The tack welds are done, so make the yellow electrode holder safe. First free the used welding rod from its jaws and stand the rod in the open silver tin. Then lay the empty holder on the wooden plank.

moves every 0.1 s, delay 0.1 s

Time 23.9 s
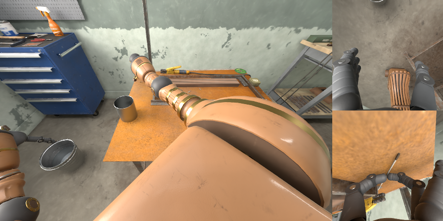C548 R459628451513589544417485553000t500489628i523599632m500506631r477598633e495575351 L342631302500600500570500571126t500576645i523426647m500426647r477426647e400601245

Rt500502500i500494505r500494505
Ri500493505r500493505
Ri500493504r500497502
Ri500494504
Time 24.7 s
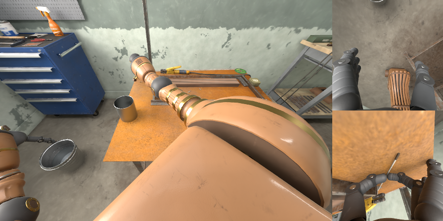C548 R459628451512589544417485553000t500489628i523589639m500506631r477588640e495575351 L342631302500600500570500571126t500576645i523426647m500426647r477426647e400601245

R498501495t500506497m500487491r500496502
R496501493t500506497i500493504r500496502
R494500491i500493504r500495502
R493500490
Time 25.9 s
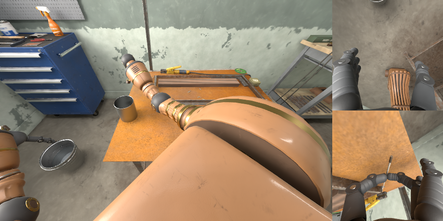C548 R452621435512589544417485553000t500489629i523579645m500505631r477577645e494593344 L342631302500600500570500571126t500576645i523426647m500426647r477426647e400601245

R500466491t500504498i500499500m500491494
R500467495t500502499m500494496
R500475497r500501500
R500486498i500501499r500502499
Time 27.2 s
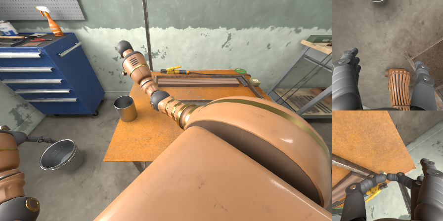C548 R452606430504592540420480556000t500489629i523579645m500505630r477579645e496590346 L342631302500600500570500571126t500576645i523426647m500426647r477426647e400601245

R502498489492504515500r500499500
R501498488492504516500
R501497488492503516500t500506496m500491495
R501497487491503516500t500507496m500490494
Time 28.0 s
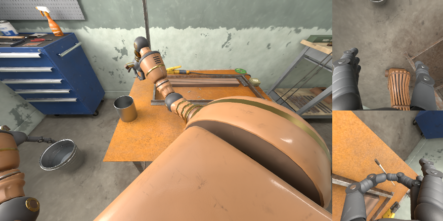C548 R451603419466592520440462570000t500489630i523578645m500504630r477578645e514598350 L342631302500600500570500571126t500576645i523426647m500426647r477426647e400601245

R499487476489504514500
R499486474489503513500
R499485472488503512500
R498484472487503510500
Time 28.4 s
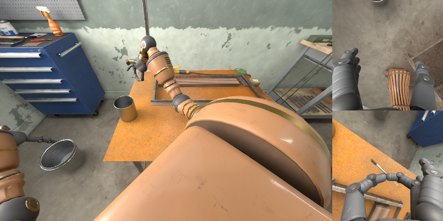C548 R450598408449586508451463579000t500489630i523578645m500504630r477578645e523601350 L342631302500600500570500571126t500576645i523426647m500426647r477426647e400601245

R498483472487503509500
R498483472488503508500
R498484473488503507500t500511492m500488492
R499484476489502505500
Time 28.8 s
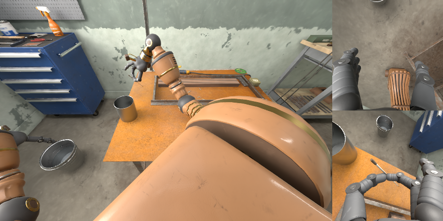C548 R449590395439579496459473587000t500489630i523578645m500504630r477578645e529602350 L342631302500600500570500571126t500576645i523426647m500426647r477426647e400601245

R499484478490502504500
R498485479491502504500t500510493i500499500m500490494
R498485480491501503500t500507495m500494498r500499500
R499486482492501503500t500506495m500496498
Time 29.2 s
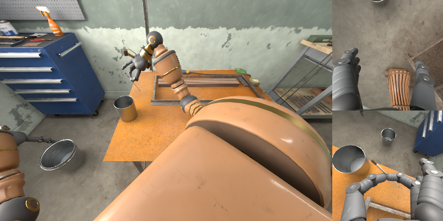C548 R448583384434573486464485592000t500489630i523577645m500504630r477577645e530601351 L342631302500600500570500571126t500576645i523426647m500426647r477426647e400601245

R499488484493501503500
R499492489495501502500
R500495494m500494497r500501500
R500498497499500501500
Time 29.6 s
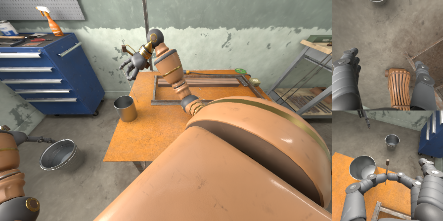C548 R448579380431570482466490593000t500489628i523577645m500505631r477577645e531601351 L342631302500600500570500571126t500576645i523426647m500426647r477426647e400601245

hold
hold
R500499500t500504498i500501500m500492495
R500496500e498496500 L500496500e500497500
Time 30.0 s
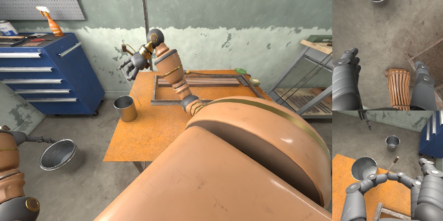C548 R448579379431570482466491594000t500491627i523577645m500506632r477578645e532601351 L342631302500600500570500571126t500576645i523426647m500426647r477426647e400601245

R500490500e499490500 L500490500e500491500
R501484499e499484500 L500483500e500484500
R501478499e498480501 L501478499e500481500
R501475499e497478501 L501475499e499479501
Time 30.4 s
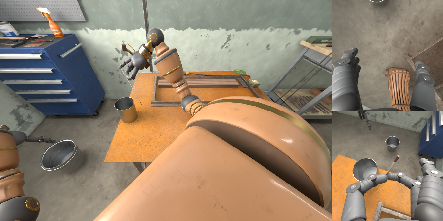C548 R448578379431570482466491594000t500491627i523578645m500506632r477578645e531600351 L342630302500600500570500571126t500576645i523426647m500426647r477426647e400600245

R500477500e498479501 L500477500e500479500
R500480500e499480500 L500480500e500480500
R500481500e499480500 L500481500e500480500
R500480499e499480500 L500479500e500480500
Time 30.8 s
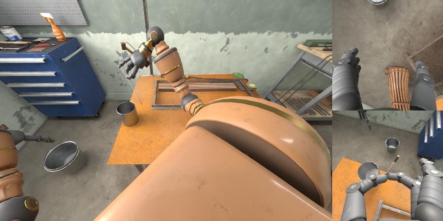C548 R448577379431570482466491594000t500491627i523578645m500506632r477578645e531599352 L342629302500600500570500571126t500576645i523426647m500426647r477426647e400599245

R500481499e499480500 L500480500e500480500
R500480500t500503499m500491494e500480500 L500481500e500481500
R500480500e500480500 L500481499e500481500
R501480500e500480500 L500480500e500481500
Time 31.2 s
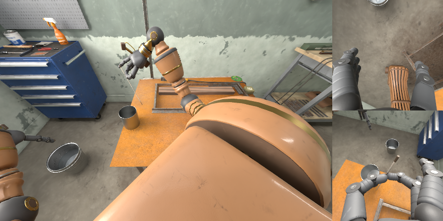C548 R448577379431570482466491594000t500490628i523578645m500506632r477578645e531599352 L342629302500600500570500571126t500576645i523426647m500426647r477426647e399599245

R501481500e500481500 L501481500e500481500
R500481500e500481500 L501481500e501481500
R500480499e499480500 L500480499e500480500
R500481499e500480500 L500480499e500480500
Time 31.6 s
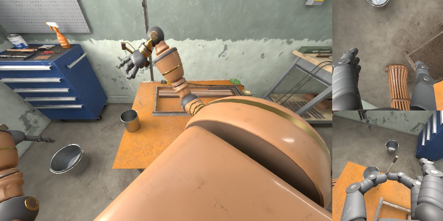C548 R448577379431570482466491594000t500490628i523578645m500506632r477578645e531600351 L342629302500600500570500571126t500576645i523426647m500426647r477426647e400600245

R500484500e502482499 L500484500e501481499
R501490500e502487498 L500491500e501487499
R501497500
hold
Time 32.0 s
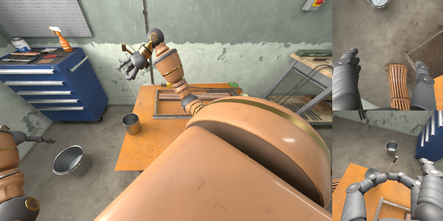C548 R448579379431570482466491594000t500490628i523578645m500506632r477578645e532601351 L342631302500600500570500571126t500576645i523426647m500426647r477426647e400601245

Rt500503500m500490493 L500499500
hold
hold
R499499497
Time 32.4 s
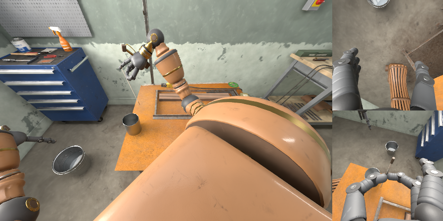C548 R448579379431570482466491594000t500489629i523578645m500505631r477578645e532601351 L342631302500600500570500571126t500576645i523426647m500426647r477426647e400601245

R496500495
R491501490500501499500
R486501485500502499500
R482502481500502500500
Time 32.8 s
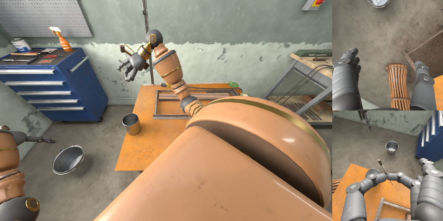C548 R445579376431570482467491594000t500489630i523578645m500505631r477578645e527603349 L342631302500600500570500571126t500576645i523426647m500426647r477426647e400601245

R481503480500502500500
R482505481500502500500
R484507483500502500500t500505496m500493495
R487509486500502500500
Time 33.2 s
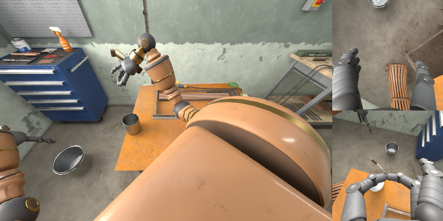C548 R437582368431570484470491595000t500489630i523578645m500504630r477578645e518609343 L342631302500600500570500571126t500576645i523426647m500426647r477426647e400601245

R489510489
R491511491500501501500
R493510492
R496506494500501500500
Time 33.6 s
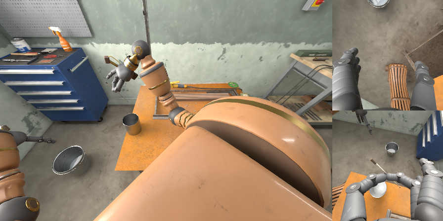C548 R432586364430570486472491596000t500489630i523578645m500504630r477578645e515613338 L342631302500600500570500571126t500576645i523426647m500426647r477426647e400601245

R498503497
hold
R500500499
Rm500494497
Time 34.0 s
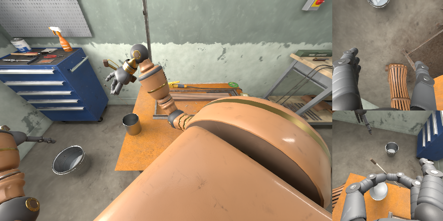C548 R431588363430570486472491596000t500489630i523578645m500504630r477578645e514614337 L342631302500600500570500571126t500576645i523426647m500426647r477426647e400601245

hold
hold
R501499498
R503498494
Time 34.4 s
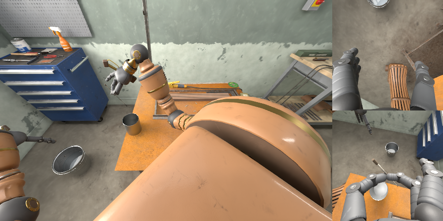C548 R431588362430570486472491596000t500489630i523578645m500504631r477578645e514614337 L342631302500600500570500571126t500576645i523426647m500426647r477426647e400601245

R506498488500500501500
R509497482499500502500
R512496477499499502500
R513496474499499503500
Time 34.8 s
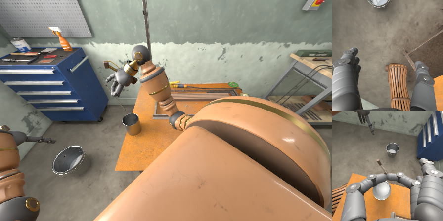C548 R434587356429569486473491596000t500489630i523578645m500505631r477578645e518617336 L342631302500600500570500571126t500576645i523426647m500426647r477426647e400601245

R513497474499500503500
R513499475499500502500t500506496
R513501476499499503500
R513504478499499503500
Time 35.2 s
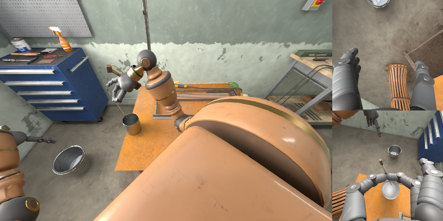C548 R440586344425565485473491596000t500489629i523578645m500505631r477578645e526621334 L342631302500600500570500571126t500576645i523426647m500426647r477426647e400601245

R512507482499499503500t500505496
R510511488499499503500
R508517495498499504500
R506521502498500504500
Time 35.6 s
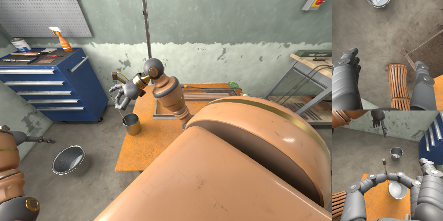C548 R444590338423562484472491596000t500489629i523578645m500505631r477578645e540624331 L342631302500600500570500571126t500576645i523426647m500426647r477426647e400601245

R505524506499500504500
R504526508499500504500
R503525508499499503500
R503522507499499503500
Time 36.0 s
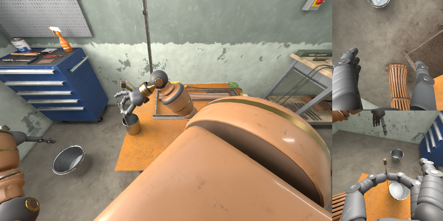C548 R446601341420557482472491596000t500489629i523578645m500505631r477578645e554624328 L342630302500600500570500571126t500576645i523426647m500426647r477426647e400601245

R502520507499500503500
R502518506
R502516505500500502500
R501516505
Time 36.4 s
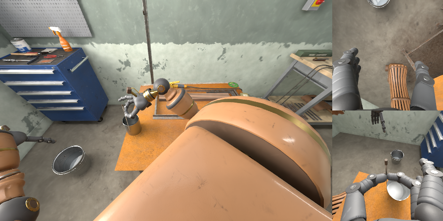C548 R447609344418554481472491596000t500489629i523578645m500505631r477578645e562624325 L342630302500600500570500571126t500576645i523426647m500426647r477426647e400601245

R501516505500500501500
R501516505499500501500
R501514505499500502500
R501512504
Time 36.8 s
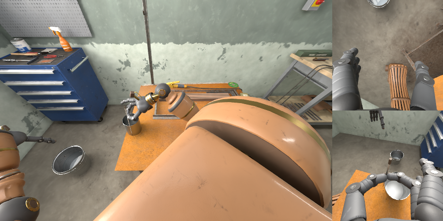C548 R447616346417552480472491596000t500490628i523578645m500505632r477578645e564625322 L342631302500600500570500571126t500576645i523426647m500426647r477426647e400601245

R500508502
R500504501
hold
Rt500504498m500492494
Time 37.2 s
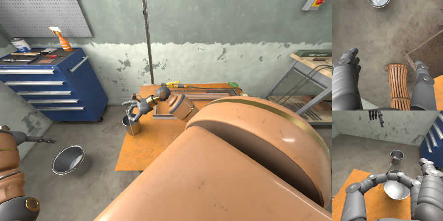C548 R447620347416551480472491596000t500490628i523578645m500505632r477578645e565626321 L342631302500600500570500571126t500576645i523426647m500426647r477426647e400601245

hold
R500500500
hold
R500499499t500503499
